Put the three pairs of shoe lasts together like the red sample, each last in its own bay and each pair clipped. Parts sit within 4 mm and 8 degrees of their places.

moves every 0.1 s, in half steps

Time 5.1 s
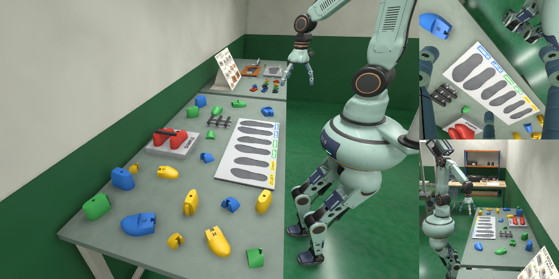C532 R606579516500600500504500400142t500418647i571541647m429541647e652468460

hold
R502504500
R502514500e500514500
R502526500e500530498
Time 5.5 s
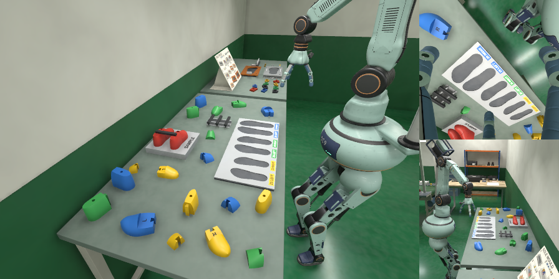C532 R606582516501600500504500400142t500418647i571541647m429541647e652469460

R504536500e500544496
R502542500500500500500e500546496
R498550500e496548500
R498548500e498546500
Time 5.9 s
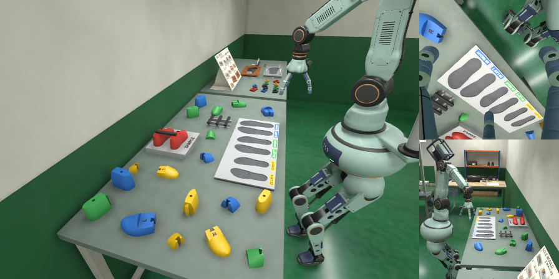C532 R607592516501600500504500400142t500418647i571541647m429541647e651479460

R498540500e500544498
R498538500e502542496
R500540500e500542498
R500540500e500540498
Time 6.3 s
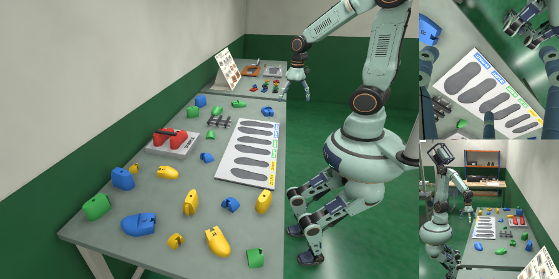C532 R607601516501600500504500400142t500418647i571541647m429541647e651488460

R498536500e500538498
R498538500e500538498
R498540500e498540498
R500542500e498540498
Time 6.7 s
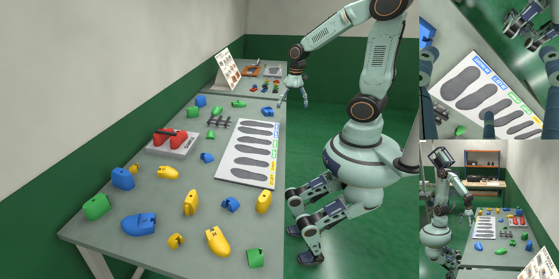C532 R606609516501600500504500400142t500418647i571541647m429541647e651497459

R500540500e498540496
R500542500e496542496
R498542500e496542496
R498542500e495542494
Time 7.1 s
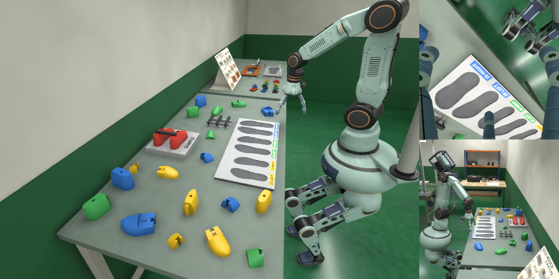C532 R606619516501600500504500400142t500418647i571541647m429541647e650506459

R500536500e499542490
R502526500e501538486
R500512500e501522492
R500504500
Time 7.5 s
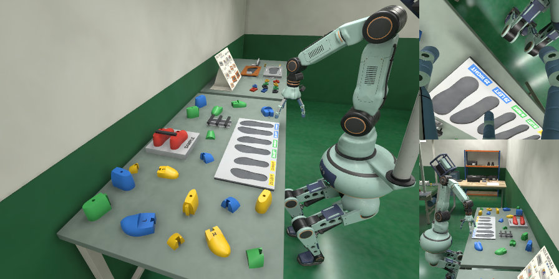C532 R606623516500600500504500400142t500418647i571541647m429541647e650514457

hold
hold
hold
R500500500500502502500t500501500i499500500m501500500
R498500504500510502500t500503501i496498502m504498502
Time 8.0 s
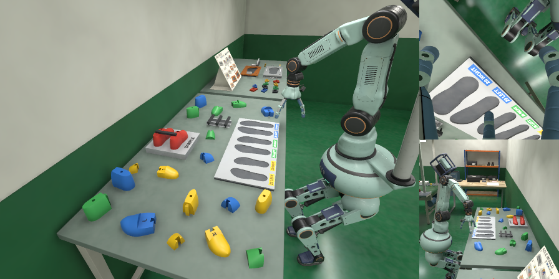C532 R606623516500600500503500400142t500418647i571541647m429541647e650514457

R495502510502524500500t500508503i490494504m510494504
R492502523502546500500t500503501i498499501m502499501
R491502531502566500500t500508502i490494503m510494503
R489502537502580500500t500499498i502501497m498501497
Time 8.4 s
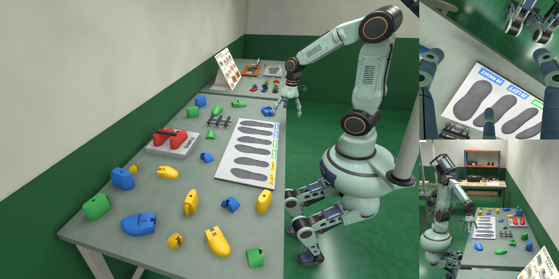C532 R605623520500600501471501404133t500425649i564537649m436537649e647514460

R487504539502588502500t500505498i497498497m503498497
R488504541504590502500t500506498i497498497m503498497
R488502541504592502500t500504500i497498500m503498500
R487502539504592504500t500513501i485491502m515491502
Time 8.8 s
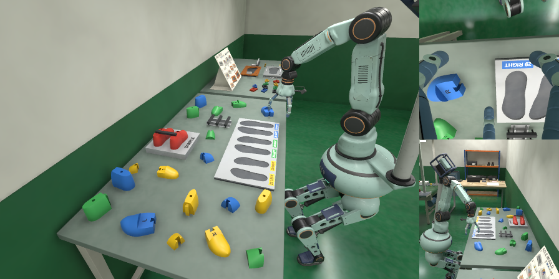C532 R602624529501600503417502444121t500431647i560534647m440534647e642515466

R488502541504590504500t500506499i493496499m507496499
R488502541502590504500t500507499i493496499m507496499
R488502541502592504500t500504499i495498498m505498498
R487502539504590504500t500506500i497499499m503499499
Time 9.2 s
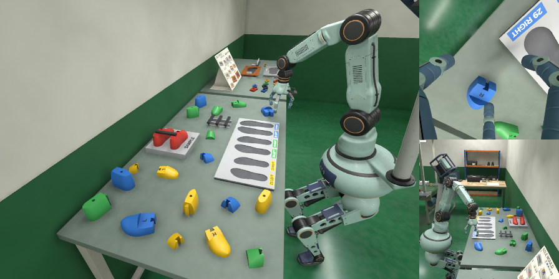C532 R599624538501600504401500511101t500440647i550529647m450529647e638517472

R487502539505590506500t500507500i496498500m504498500
R488502541505590506500t500503500i492495500m508495500
R488502541503590506500t500510500i481489498m519489498
R485502539503590506500t500502500i501500500m499500500
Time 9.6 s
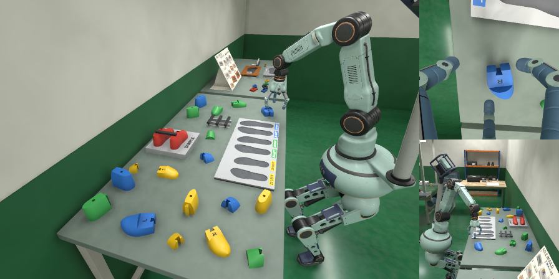C532 R596624547501600506429496571081t500447647i540523646m460523646e634519478

R487502539505590508500i506503500m494503500
R489506537505584508500t500497500
R489508533503576506500
R492512525500554504500
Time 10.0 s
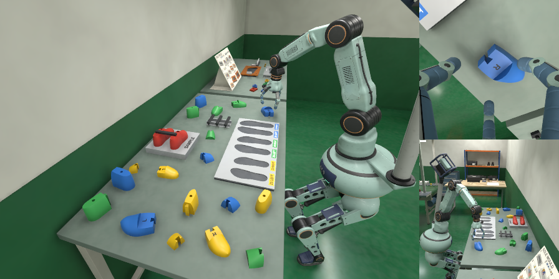C532 R593625555501600508486493599089t500448647i545526646m455526646e631522484

R495514516502534504500
R497510506
hold
R500500500500500500500
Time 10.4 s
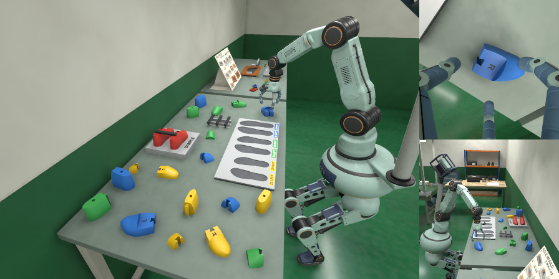C532 R592627557501600508501492600089t500448647i546526646m454526646e630523486

hold
R500502500
R498508500
R498518500500500502500
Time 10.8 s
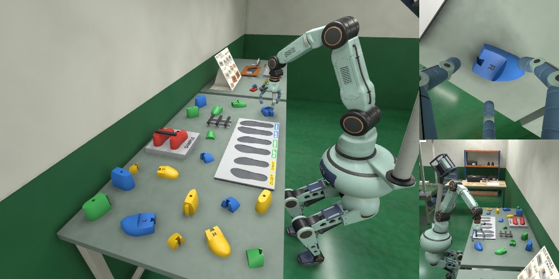C532 R592628557501600508501492600089t500448647i546526646m454526646e630523486

R498534500
R500546500
R498550500
R498546500
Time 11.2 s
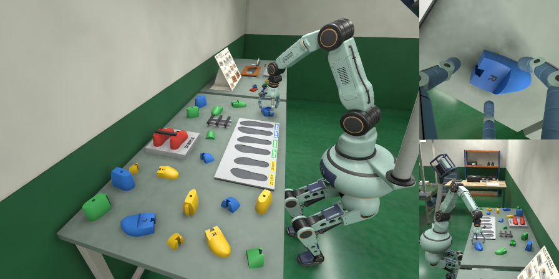C532 R592637557500600508501492600089t500447647i546526646m454526646e627526490

R500534500
R502522500
R500510500
hold
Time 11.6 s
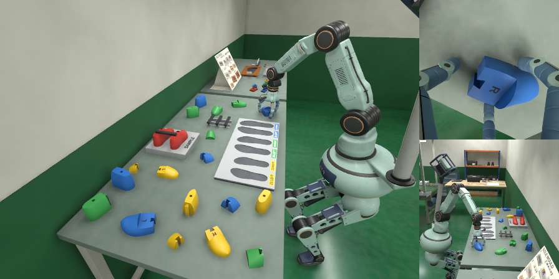C532 R592642557500600508501492600089t500447647i546526646m454526646e626527492

hold
Rt500506500i495497500m505497500
Rt500512500i489494500m511494500
Rt500512500
Rt500512500i489494500m511494500
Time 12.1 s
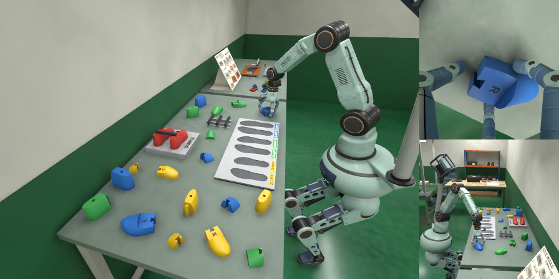C532 R592642557500600508501492600072t500457647i539522647m461522647e626527492

Rt500502500i499500500m501500500
Rt500502499i494497499m506498499
Rt500505498i488494497m512494497
Rt500511496i481491495m518491495
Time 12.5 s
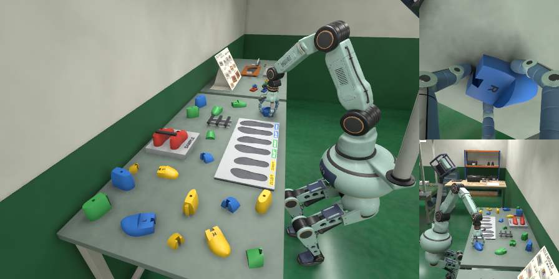C532 R592642557500600508501492600064t500465646i538519646m462519646e626527492

hold
Rt500505499
Rm518495496
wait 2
R500484498
R498468496500498500500
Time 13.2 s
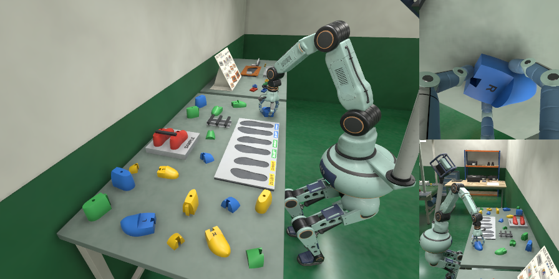C532 R592641557500600508501492600060t500469645i537517646m462517646e626527491

R491456491500490500500
R482454479500476500500
R466464459498454500500
R453480440498434500500
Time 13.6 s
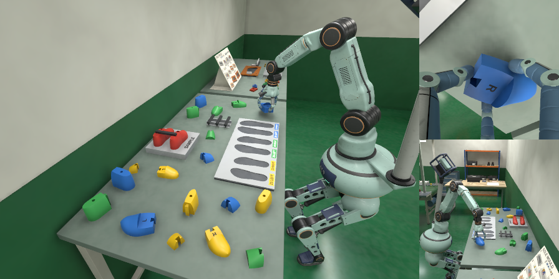C532 R587632552498600508482492598060t500469645i537517646m462517646e628524485

R441490425500418500500
R435494417500410502500
R435494417500410504500
R437496423502414504500i482496496
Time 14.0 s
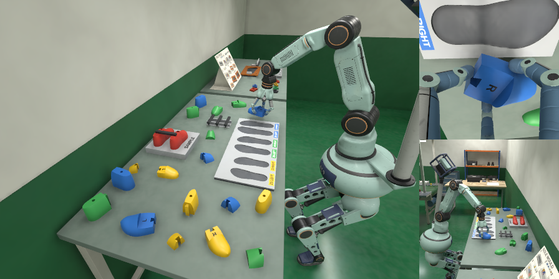C532 R574631534493600506426491567060t500469645i537517646m462517646e628522478

R448504436502430504500
R462514453502448504500
R477524472500468502500t500502499
R491526487500486502500
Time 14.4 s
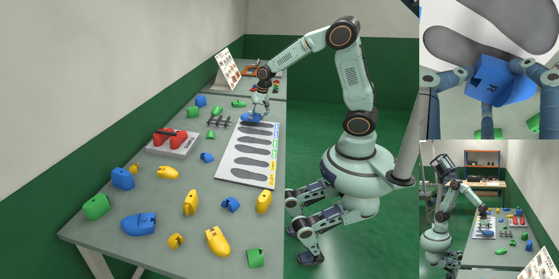C532 R565634524490599504405489530059t500469645i537517646m462517646e626522476

R498518496m518496496
hold
R500498500
hold
hold
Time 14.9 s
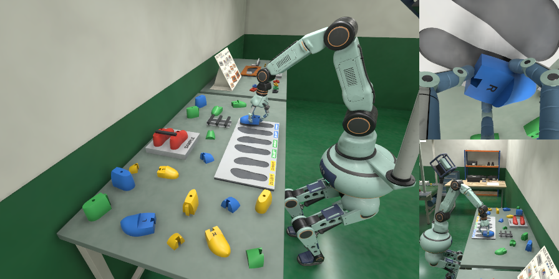C532 R565636523489599504405488529059t500469644i537517646m462517646e626523476

R500500500498500500500
R502502498
R502504498i482497496
R502506498
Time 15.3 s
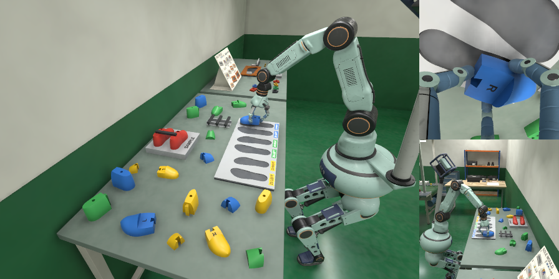C532 R565637523489599503405488529059t500469644i537517646m462517646e625523476

R502508498
R500508500
R500508500
R500508500
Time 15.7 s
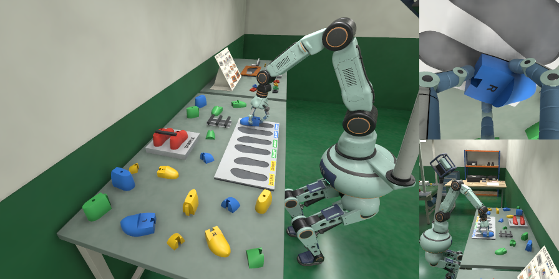C532 R565639522489599503405489529059t500469644i537517646m462517646e625523477

R500508500
R500506500m519496496
R500504500
R500502500
